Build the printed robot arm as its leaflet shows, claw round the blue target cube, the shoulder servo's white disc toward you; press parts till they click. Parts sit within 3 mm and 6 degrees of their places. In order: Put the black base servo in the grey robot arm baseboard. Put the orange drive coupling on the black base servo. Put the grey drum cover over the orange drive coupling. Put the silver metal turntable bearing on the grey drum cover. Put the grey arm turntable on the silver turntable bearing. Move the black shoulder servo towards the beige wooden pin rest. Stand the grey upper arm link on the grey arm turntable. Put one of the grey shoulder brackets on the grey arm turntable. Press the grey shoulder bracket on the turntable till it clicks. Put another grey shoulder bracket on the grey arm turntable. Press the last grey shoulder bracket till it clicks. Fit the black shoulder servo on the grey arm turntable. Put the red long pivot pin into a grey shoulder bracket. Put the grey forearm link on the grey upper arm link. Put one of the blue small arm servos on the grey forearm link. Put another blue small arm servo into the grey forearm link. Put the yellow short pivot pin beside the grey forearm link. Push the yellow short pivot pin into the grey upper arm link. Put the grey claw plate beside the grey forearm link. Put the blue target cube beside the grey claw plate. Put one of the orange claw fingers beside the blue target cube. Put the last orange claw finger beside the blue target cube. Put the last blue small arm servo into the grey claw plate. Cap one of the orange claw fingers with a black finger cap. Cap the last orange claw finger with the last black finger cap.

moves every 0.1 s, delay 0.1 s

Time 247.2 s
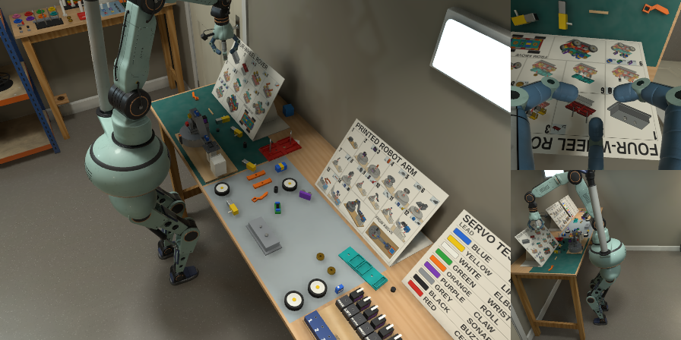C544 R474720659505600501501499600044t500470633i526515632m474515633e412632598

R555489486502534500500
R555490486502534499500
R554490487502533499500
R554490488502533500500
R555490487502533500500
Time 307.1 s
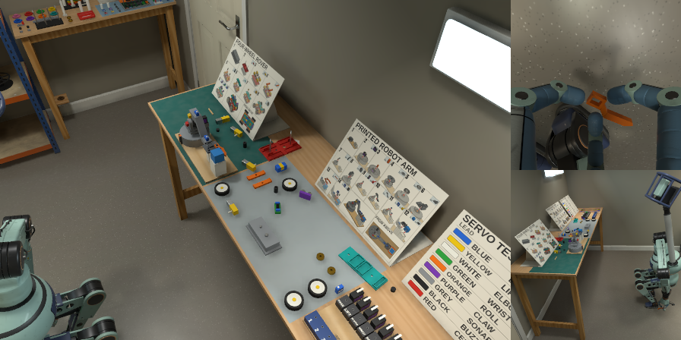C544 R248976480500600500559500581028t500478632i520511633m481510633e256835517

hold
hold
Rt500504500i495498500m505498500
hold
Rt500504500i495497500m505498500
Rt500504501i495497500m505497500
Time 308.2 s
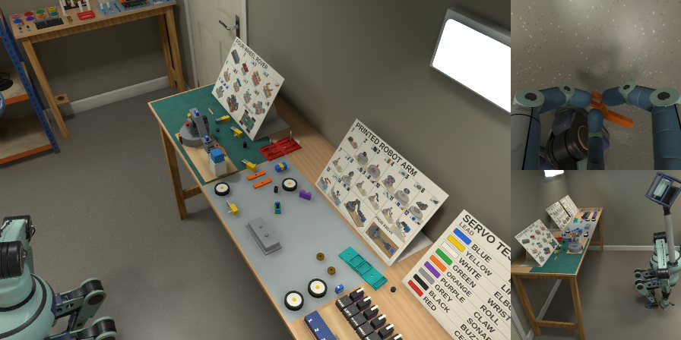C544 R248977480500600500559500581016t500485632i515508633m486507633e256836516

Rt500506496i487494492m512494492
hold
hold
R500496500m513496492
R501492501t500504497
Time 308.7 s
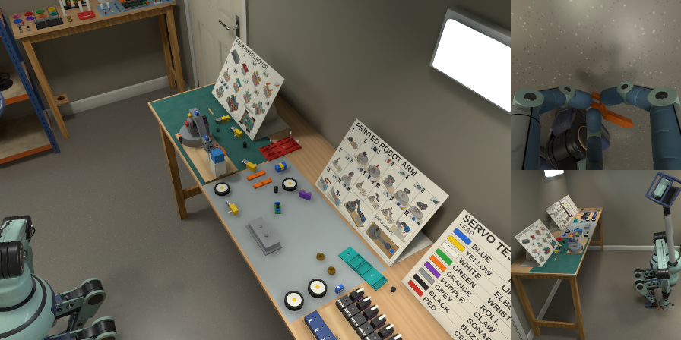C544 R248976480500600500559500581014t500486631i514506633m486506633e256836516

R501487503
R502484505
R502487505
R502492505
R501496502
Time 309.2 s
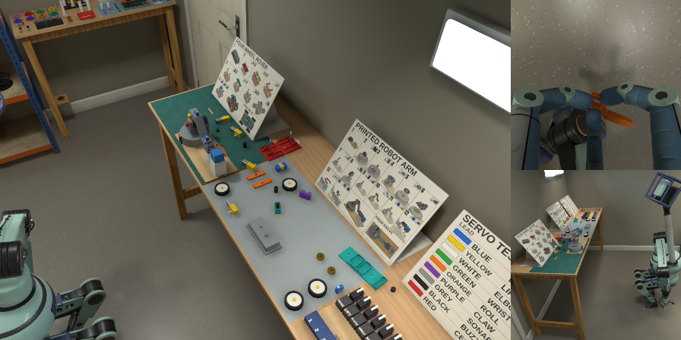C544 R249970482500600500559500581014t500487631i515506633m486506633e256830520

hold
hold
hold
R499499505500501500500i487497491m513496491
R498497511500503501500
R496494521500506502500
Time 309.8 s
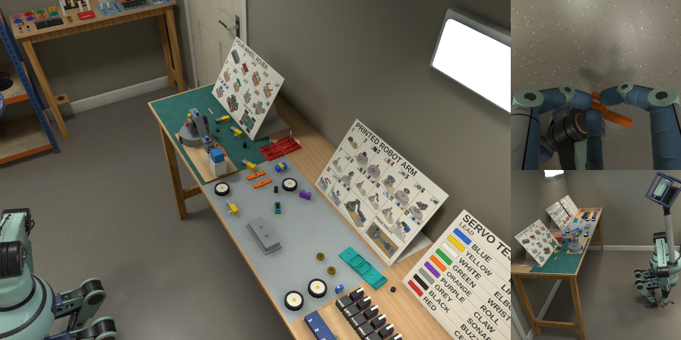C544 R249969483500600500559500581014t500487631i514506633m486506633e256829521

R494491530501508503500
R494487541501511504500
R495484549501514505500
R497481553501514505500m514497491
R500478555501515505500
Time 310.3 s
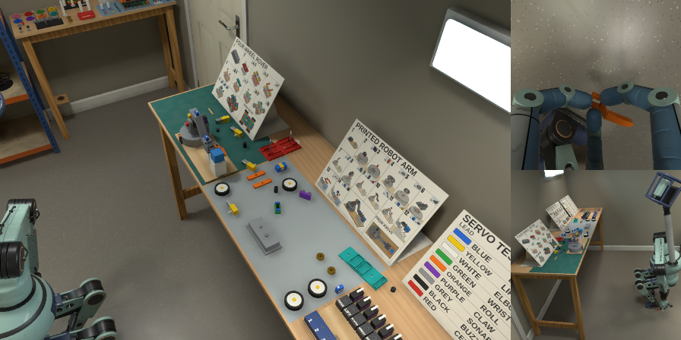C544 R246963501493600502572503569014t500487631i514506633m486506633e263820528

R504477554501514504500t500503498i486497491
R507475554501514504500
R510473553501514504500
R513471551501514504500
R516470549501513504500
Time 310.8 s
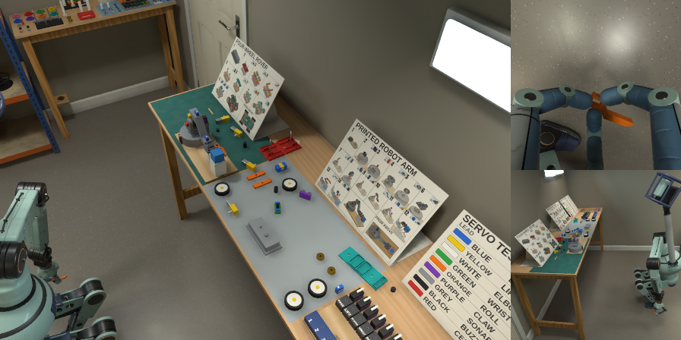C544 R249950530486599507587509548014t500487631i515506633m486506633e276804536

R519469548500513504500
R521468545500513504500
R523466542500512503500
R525464539500512503500
R527463537500512503500t500503499
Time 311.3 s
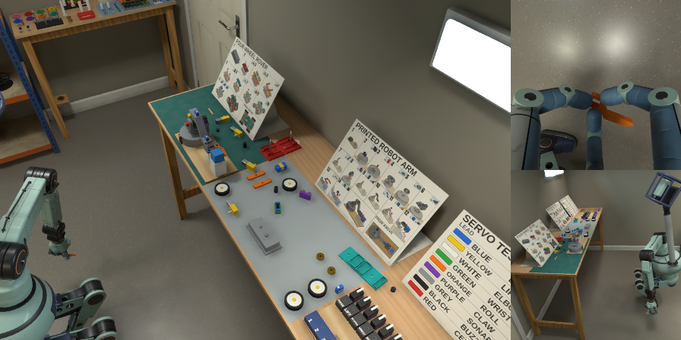C544 R260932555482598511596515525014t500487631i515506633m486506633e291787539

R529461535500512502500i486498491
R531459532500512502500
R532459527500512502500
R533458524499512502500
R534457521499512502500
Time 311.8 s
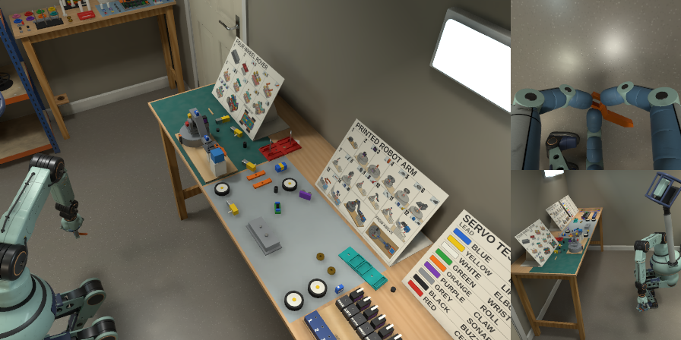C544 R276911573480597516598520503013t500487631i514506633m486506633e304769537

R535456518498512501500
R535455514498511501500
R536453511498512501500
R536453507498512501500
R535452503497512500500
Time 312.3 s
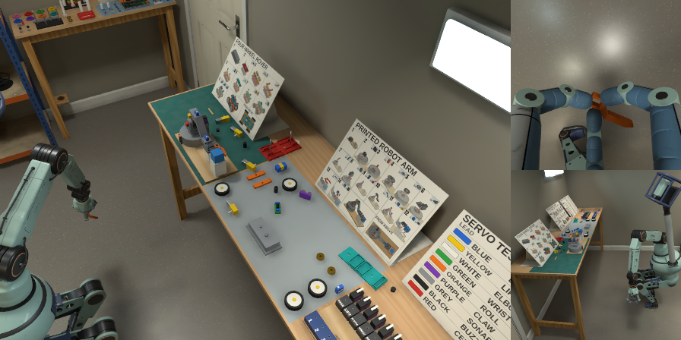C544 R296886582481596518596523481013t500487631i514506633m486506633e315750529

R534452498497511500500t500502499
R534452495497511500500
R533452491496512500500
R531452487495512499500
R530451483495513499500
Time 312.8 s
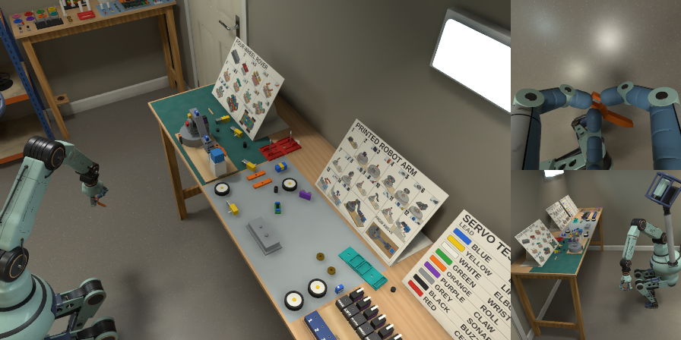C544 R314860580484597517589522459014t500487631i514506633m486506633e322731515

R528452480495513499500
R527453476495513498500
R525454473495512498500m515498491
R523456469495512498500
R521456466494513498500
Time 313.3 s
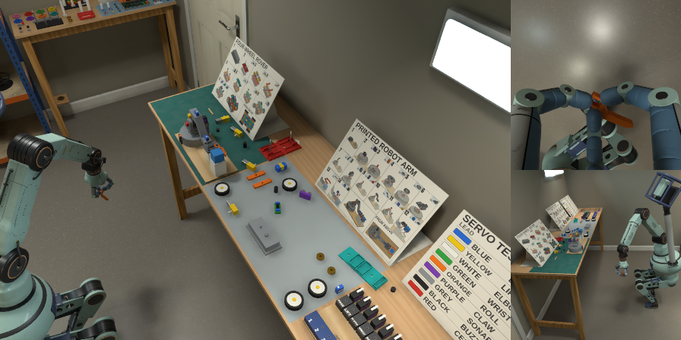C544 R330834567490599513577516438014t500487631i514506633m486506633e323714496

R518458464494514497500i485498490
R516459462494514497500
R514464462494513497500
R512468464494511497500
R508475471495509498500t500501499
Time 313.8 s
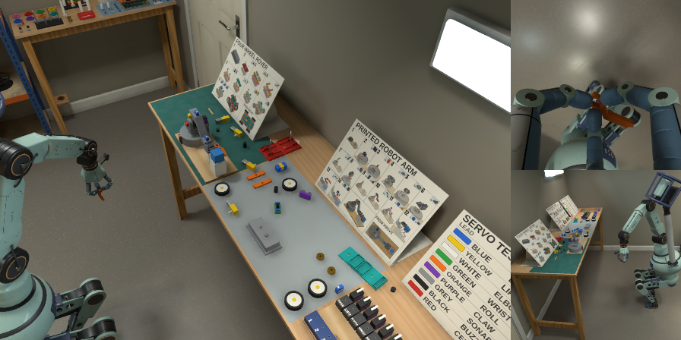C544 R339811547497600506559507419013t500487631i515506633m486506633e319701474

R506481477496508498500
R504488484497506499500
R502493490498503499500
R501497496
hold
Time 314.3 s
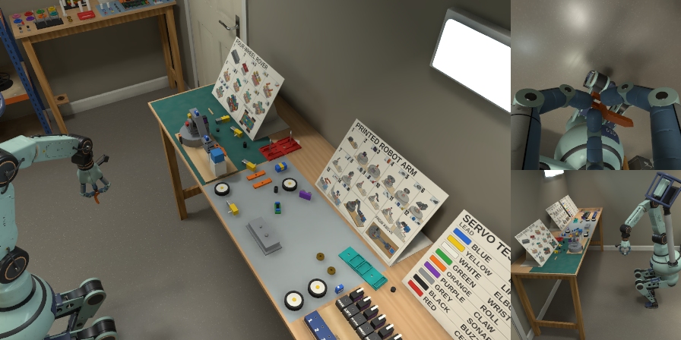C544 R342802535500600501548501412014t500487631i515506633m486506633e316697464

hold
Ri485499490
hold
R500498500m515498490
R499494500e499495499
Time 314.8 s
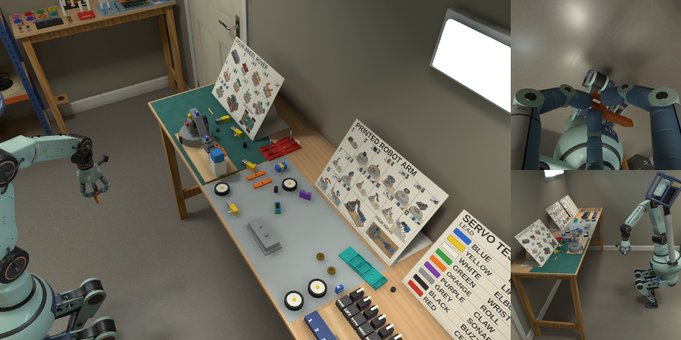C544 R342802535500600500548500412014t500487631i514506633m486506633e316697464

R499489500t500501500e498490499
R500484500e498486499
R500481499e497483499
R499476499e495480498
R499472500e494478498
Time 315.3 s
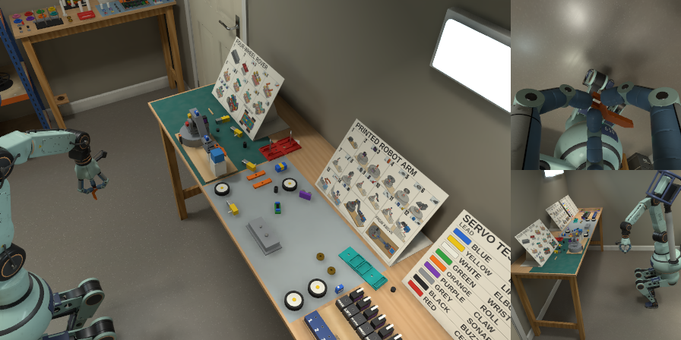C544 R342795535500600500548500412014t500487631i514506633m486506633e315692463

R500475500e495478500
R501478500e496478501
R500478500e496478501
R500480500e496479502
R500481500e497479502
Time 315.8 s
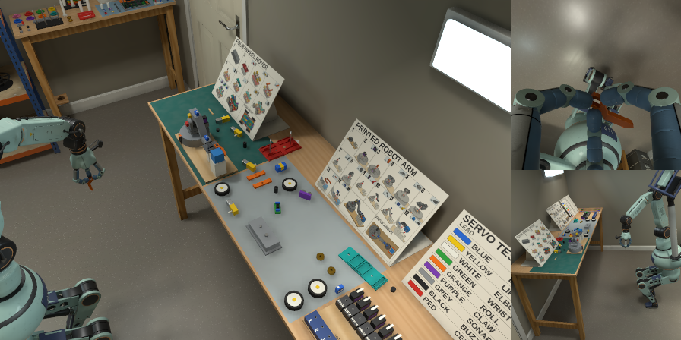C544 R342781535500600500548500412014t500487631i514506633m486506633e312680463

R500481500e497479502
R500481500e497479502
R501480501e497479502
R501480501e498479502
R501479500e498479501
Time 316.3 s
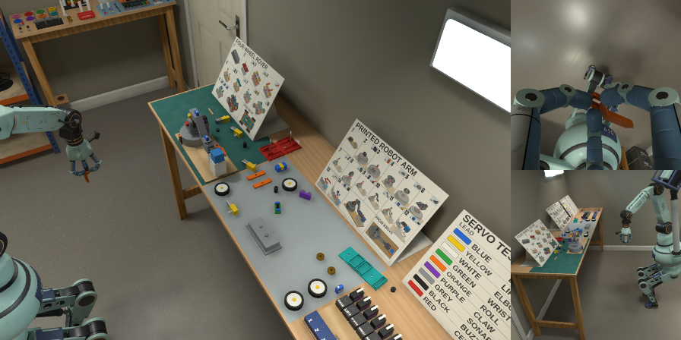C544 R342771535500600500548500412014t500487631i514506633m486506633e310669464

R500480500e498479501
R500480500e498479501
R501479500m516499490e498479500
R501480501e499480501
R500480501e499480501
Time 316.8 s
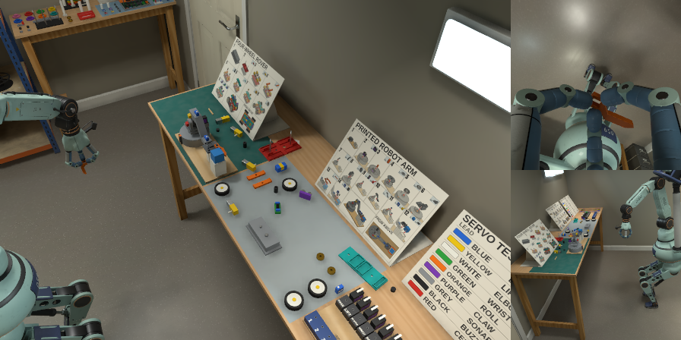C544 R342759535500600500548500412014t500487631i515506633m486506633e309657465

R500480500e499480500
R500480500e499480500
R500479500e499479500
R500480500e499479500
R500479500e499478500
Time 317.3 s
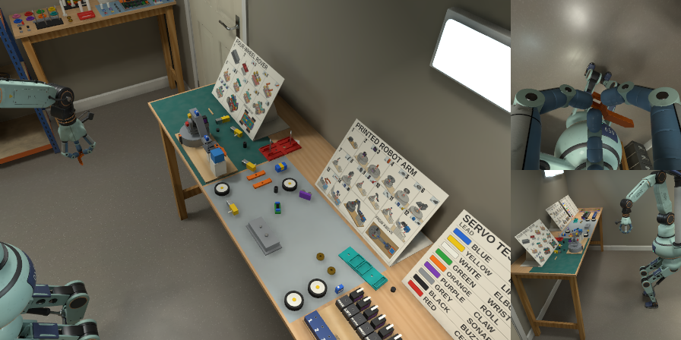C544 R342749535500600500548500412014t500487631i515506633m486506633e309646465

R501479500i485499491e500478500
R501478501e500477501
R500481500e500477502
R500486500e501477504
R500492500e501483503
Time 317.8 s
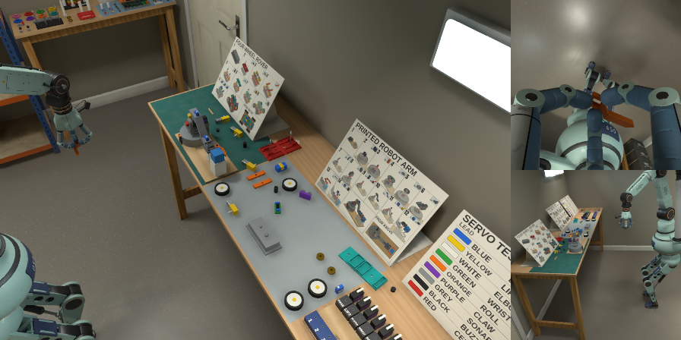C544 R342737535500600500548500412014t500487631i515506633m486506633e309634466

R499496500e500492502
Rt500500499
hold
hold
R501499500t500504497i488495492m512495492
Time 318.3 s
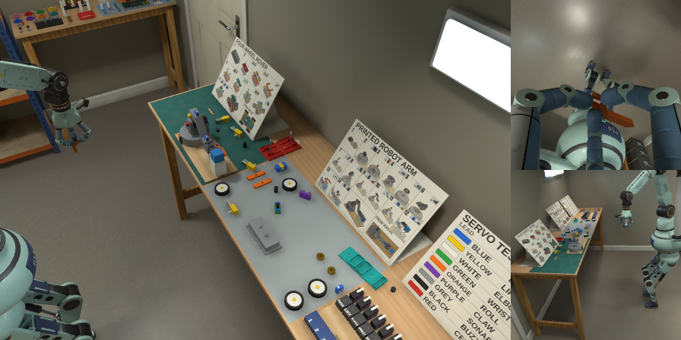C544 R342735535500600500548500412014t500487631i515506633m486506633e309630467

R501500500
B502499500
B508497500
B517494500
B526491500
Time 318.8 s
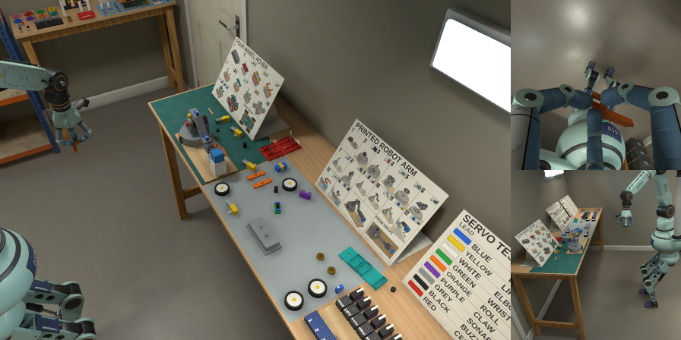C544 R343735535500600500548500412014t500487631i515506633m486506633e311630467

B534488500
B541485500
B547483500
B552481500
B557480499
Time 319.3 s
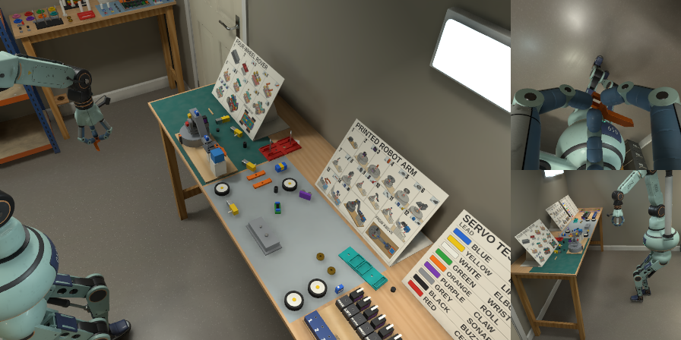C544 R363735538500600500548500412014t500487631i515506633m486506633e331630470

B562478499
B565477500
B565477500
B566476500
B565476500
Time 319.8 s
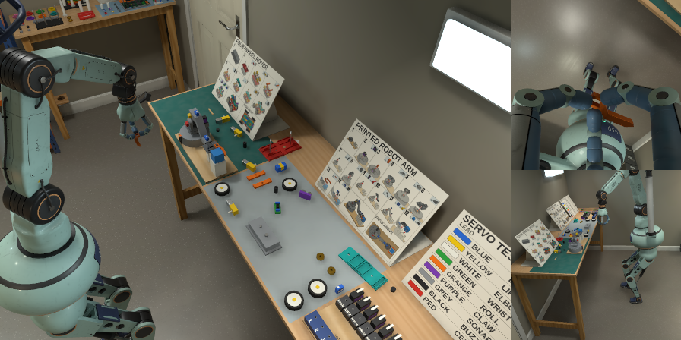C544 R399735544500600500548500412014t500487631i515506633m486506633e366630475

B565477500
B561478500
B557479500
B552481499
B547484499
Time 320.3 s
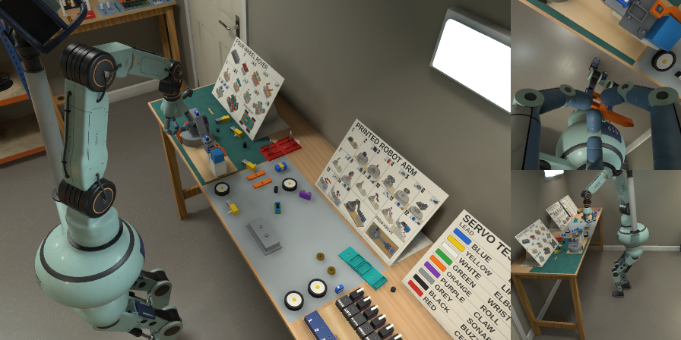C544 R435735549500600500548500412014t500487631i515506633m486506633e402630481

B542486500
B534488500
B526490500
B518493500
B510497500
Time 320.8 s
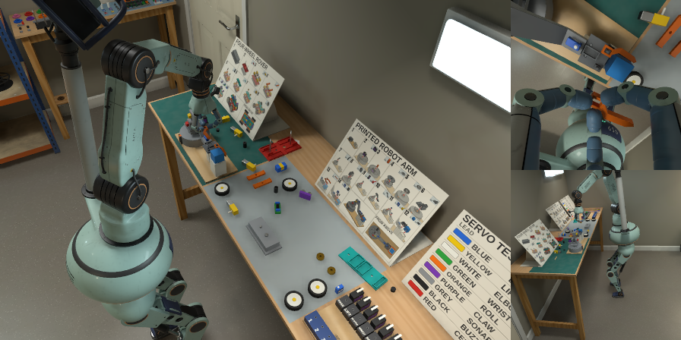C544 R457735552500600500548500412014t500487631i515506633m486506633e423630484

hold
hold
hold
hold
hold
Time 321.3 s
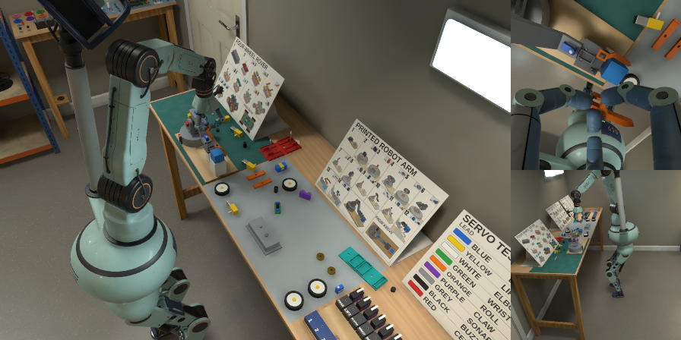C544 R458735553500600500548500412014t500487631i515506633m486506633e426630484

hold
hold
R499505500
R498512500500500499500
R496524500500500497500
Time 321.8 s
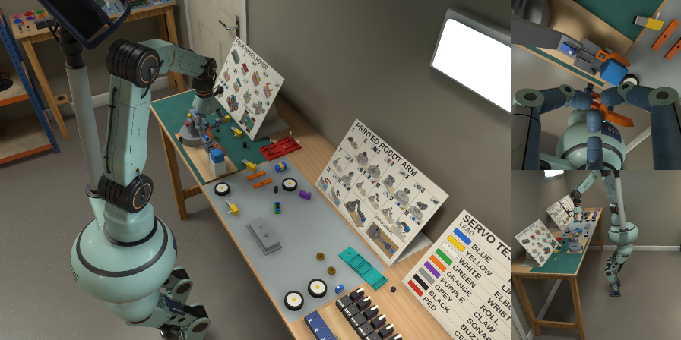C544 R459736553500600500548500412014t500487631i515506633m486506633e426630485

R495533500500500496500
R495535500500499496500
R495532500500499496500
R497523499
R498514499500500499500
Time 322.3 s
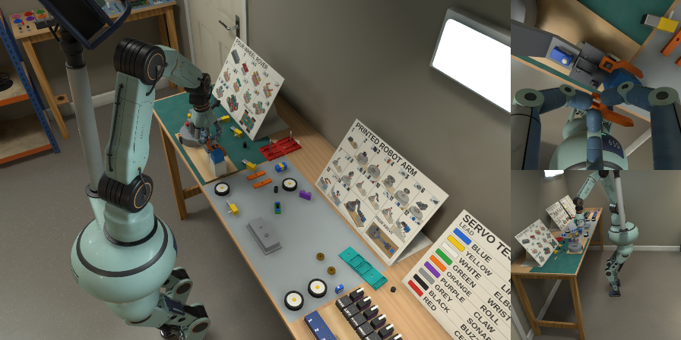C544 R456752553506600500548497412014t500487631i515506633m486506633e428633492

R499506499
R500502500
hold
hold
R500501500500500499500
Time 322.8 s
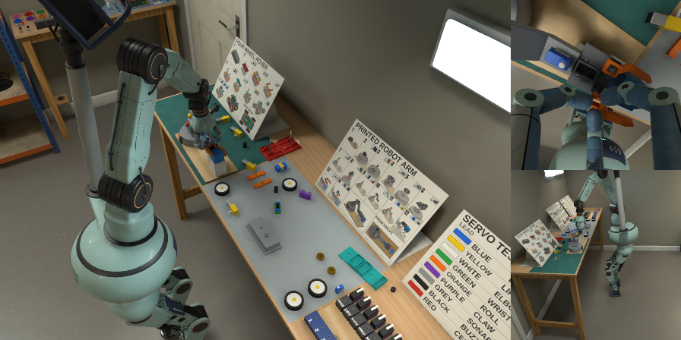C544 R456756553507600499548496412014t500487631i515506633m486506633e429634494

R500502500
R501503500499500499500
R501504501
R500504501
R500503500
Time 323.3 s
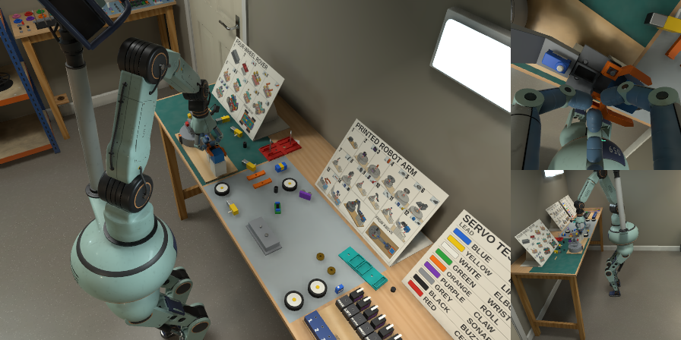C544 R456757553508600499548495413014t500487631i515506633m486506633e429634495

R500503499
R500503500
R500502500
hold
R500500500
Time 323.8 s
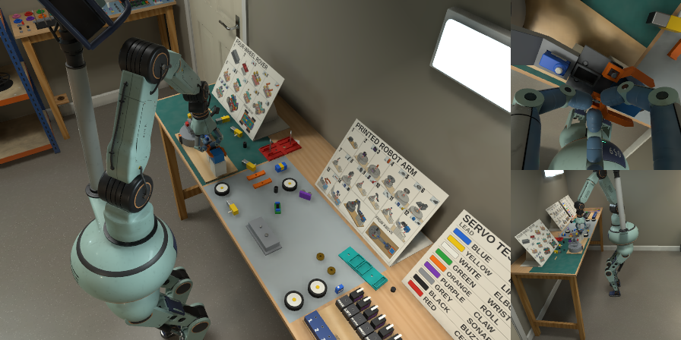C544 R456759553508600499548495413014t500487631i515506633m486506633e430635496

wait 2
R500501500
R500502500501500499500
R500502500
R500502500
R500502500
R500502500
